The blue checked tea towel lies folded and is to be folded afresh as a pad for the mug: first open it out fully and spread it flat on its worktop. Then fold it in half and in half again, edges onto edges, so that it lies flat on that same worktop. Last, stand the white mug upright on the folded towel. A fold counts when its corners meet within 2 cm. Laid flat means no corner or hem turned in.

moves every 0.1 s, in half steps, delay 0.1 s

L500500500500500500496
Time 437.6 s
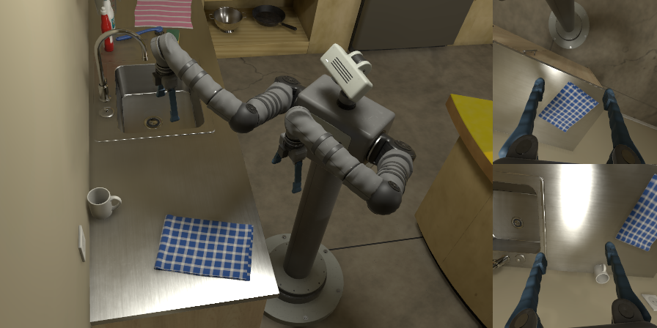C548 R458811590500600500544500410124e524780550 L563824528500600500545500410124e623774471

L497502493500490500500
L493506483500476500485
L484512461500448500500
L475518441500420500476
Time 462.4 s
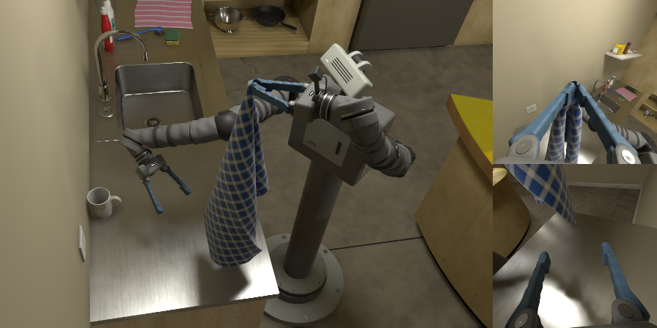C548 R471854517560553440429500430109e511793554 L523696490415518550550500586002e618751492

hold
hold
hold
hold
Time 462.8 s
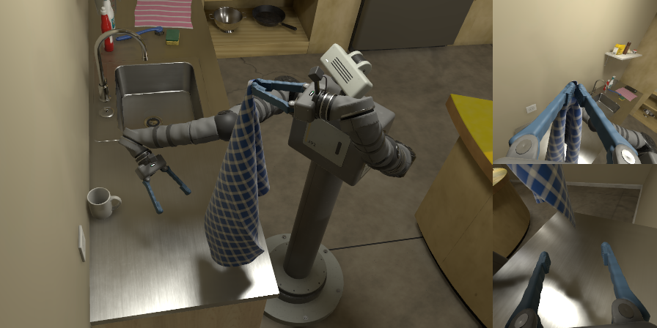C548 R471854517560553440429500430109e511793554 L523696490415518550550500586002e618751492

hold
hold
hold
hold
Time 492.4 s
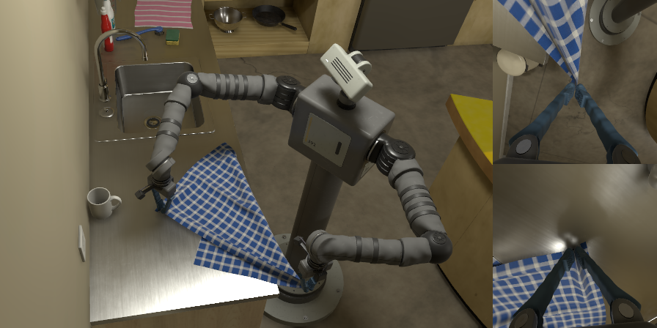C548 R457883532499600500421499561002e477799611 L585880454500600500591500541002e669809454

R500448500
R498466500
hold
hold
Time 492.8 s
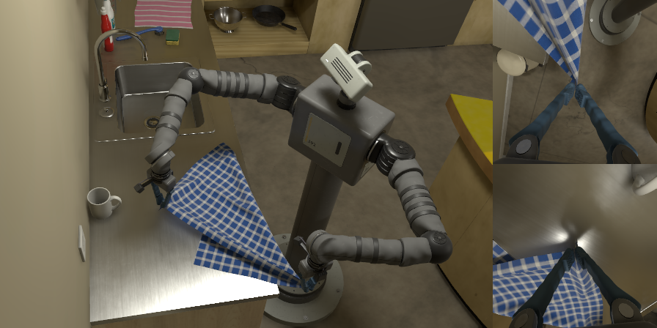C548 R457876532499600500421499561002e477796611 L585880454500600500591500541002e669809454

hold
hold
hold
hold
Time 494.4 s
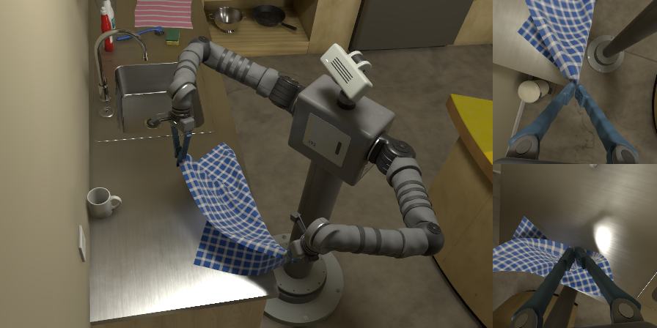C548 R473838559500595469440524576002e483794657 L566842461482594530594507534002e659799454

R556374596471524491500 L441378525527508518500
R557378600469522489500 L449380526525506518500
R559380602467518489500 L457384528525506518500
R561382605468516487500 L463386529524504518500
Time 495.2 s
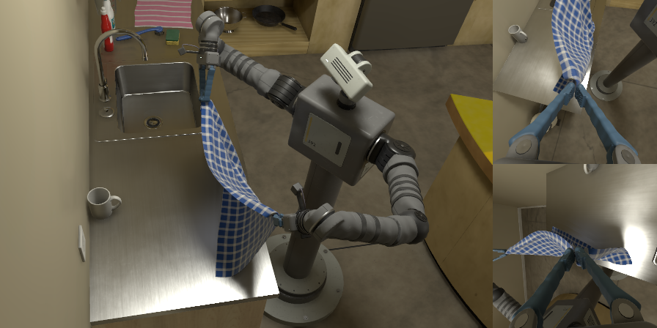C548 R492798592498578438461557573002e497812683 L551803471467576557593517531002e645790458

R562382609468514487500 L467388529524506518500
R562382607468514487500e514500514 L469390530522504518500
R561388603468512487500 L469394528522504518500
R551406587473510490500 L476410525518504515500
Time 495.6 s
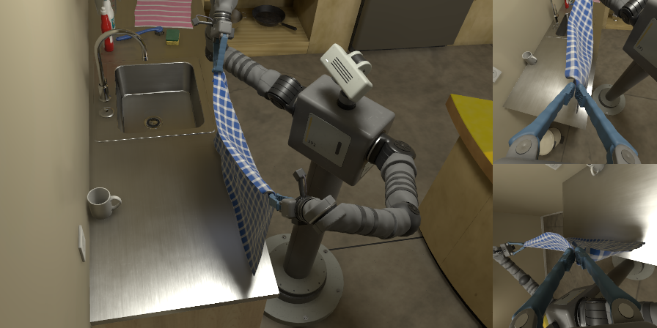C548 R502779610496565424472572563002e499816686 L545785475462564567593522531002e638785460

R538428565479508493500 L479432517515502510500
R524456538 L488460510509502507500
R513478520494502497500
hold
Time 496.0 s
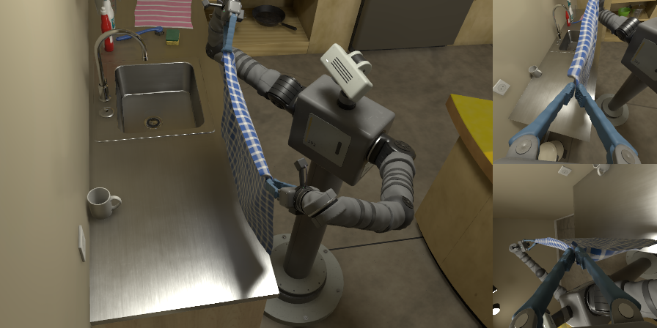C548 R509768620495556417477580556002e500813687 L542774479460556572592525531002e632781463

hold
hold
hold
hold
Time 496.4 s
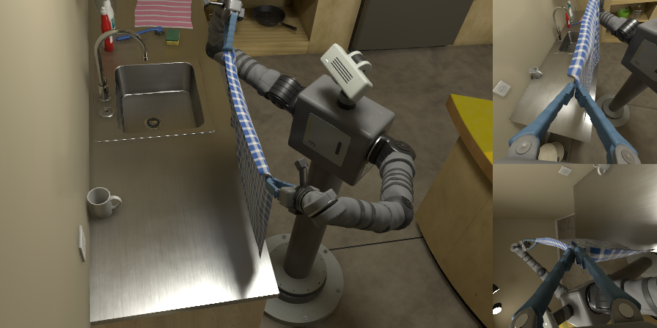C548 R509767621495556417478580555002e500813687 L542774478460556572592526531002e632781463

hold
hold
hold
hold
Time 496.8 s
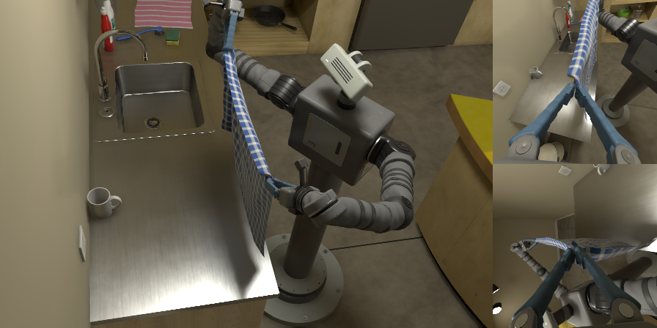C548 R509767621495556417478580555002e500813687 L542774478460556572592526531002e632781463

hold
hold
hold
hold
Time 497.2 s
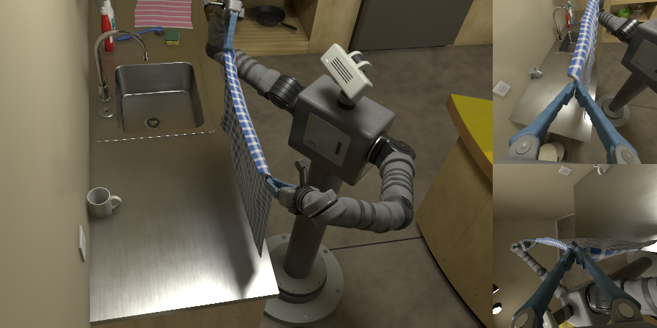C548 R509767621495556417478580555002e500813687 L542774478460556572592526531002e632781463

hold
hold
hold
hold
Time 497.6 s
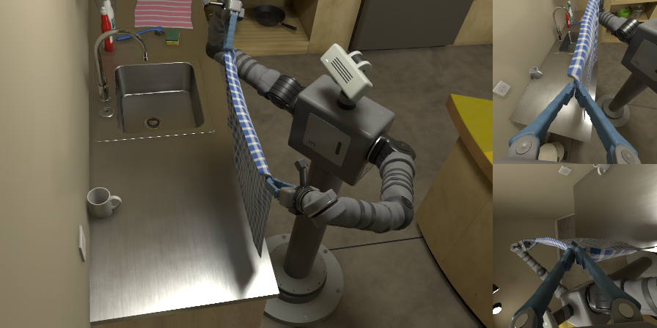C548 R509767621495556417478580555002e500813687 L542774478460556572592526531002e632781463

hold
hold
hold
hold
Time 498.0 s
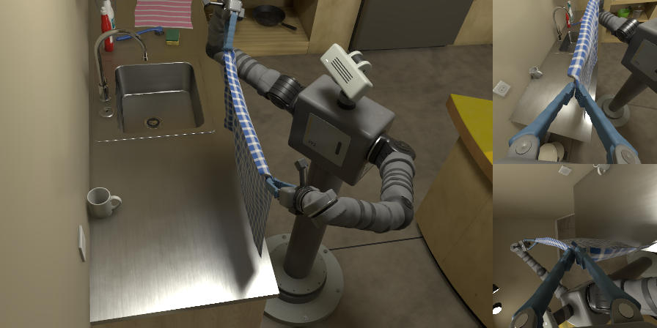C548 R509767621495556417478580555002e500813687 L542774478460556572592526531002e632781463

hold
hold
hold
hold
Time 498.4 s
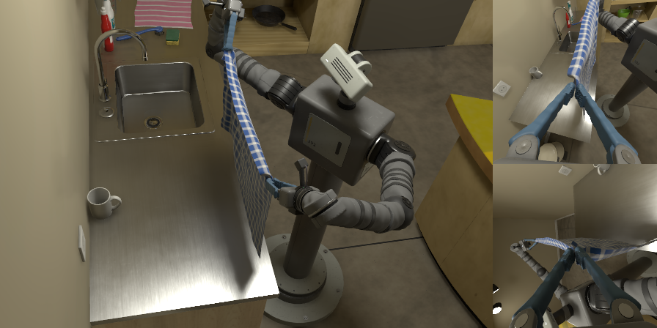C548 R509767621495556417478580555002e500813687 L542774478460556572592526531002e632781463

hold
hold
hold
hold
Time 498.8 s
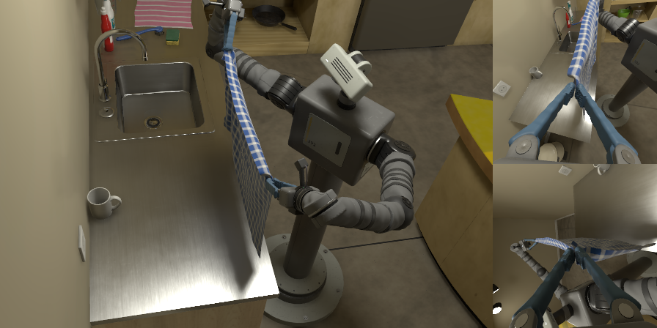C548 R509767621495556417478580555002e500813687 L542774478460556572592526531002e632781463

hold
hold
hold
hold
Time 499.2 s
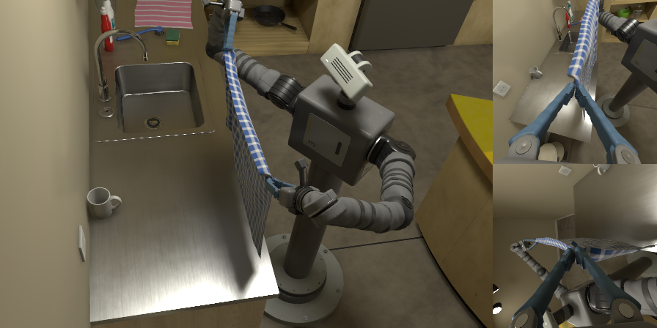C548 R509767621495556417478580555002e500813687 L542774478460556572592526531002e632781463

hold
hold
hold
hold
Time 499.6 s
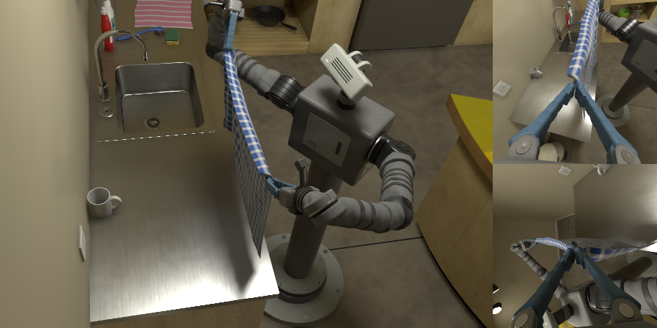C548 R509767621495556417478580555002e500813687 L542774478460556572592526531002e632781463

hold
hold
R520502503 L518502503
R543504507 L541504508
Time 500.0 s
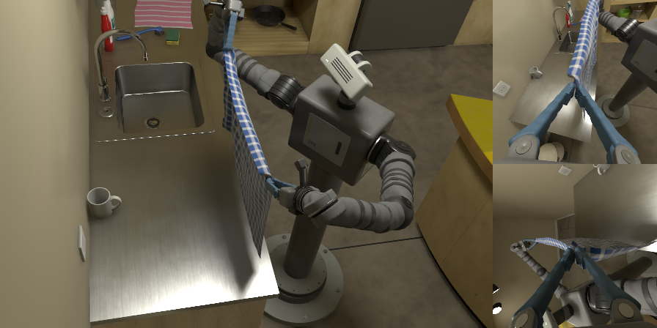C548 R509767621495556417478580555002e500813687 L542774478460556572592526531002e632781463

R583508513 L577508514500498500500
R608514519 L604514518
R612534520e511504510 L606534519
R596558519 L593558517
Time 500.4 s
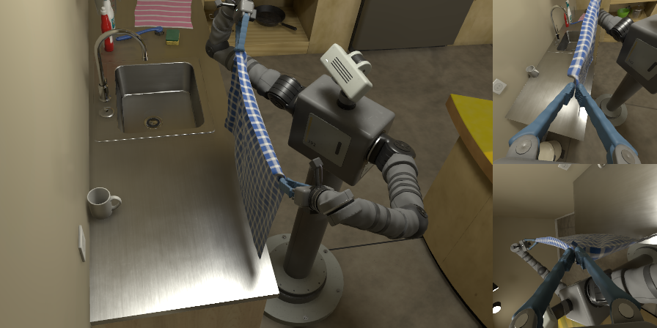C548 R522769623495556417477580555002e500812686 L554776481459556572591526532002e643785459

R557590511502500498500 L555590511
R517614505506498499500 L517614505496500499500
R472622496514498498500e565616540 L473620494486498500500
R437618490523498497500e565596535 L437614486476496498500
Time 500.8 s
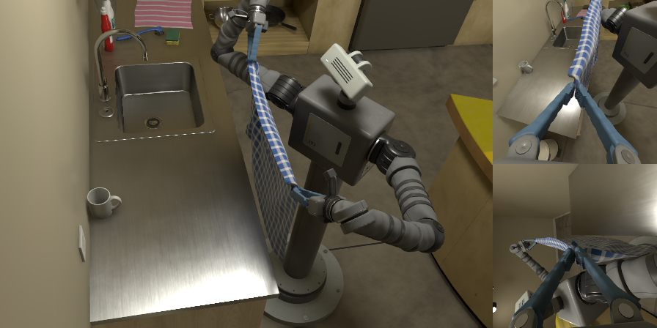C548 R530786624494558419477579557002e508826693 L562793482458558570591527532002e659799455

R409606484531500499500e556558531 L410602480468492499500
R394600481535500499500e550526530 L395594475462490498500
R383596482538502500500e538498528 L387590472458488499500
R379594481540502500500e527480522 L383588472455488501500
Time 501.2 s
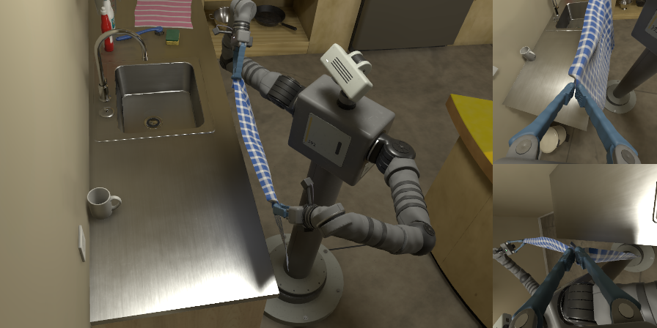C548 R516801621496569428478569568002e515834697 L549807479456569558590531531002e653800455

R377594483540502500500e512466516 L383586472455488501500
R377592481540502500500 L383586472455488501500
R377594481540502502500 L383584470457488501500
R377594481538504502500 L383586472457488501500
